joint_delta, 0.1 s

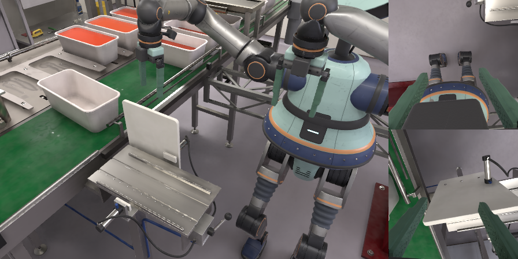R joints 0 118 16 92 -63 100 -154, 359 -470 247, 7 -3 -100, 31 95 0, 80. L joints 128 0 -79 69 -56 111 -101, 345 -42 324, 0 0 -100, 0 -100 0, 80. Torso joints 329. Camera 977 72 727, -66 -41 -62, -53 85 0

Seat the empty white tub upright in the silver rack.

R560469458487450505617500
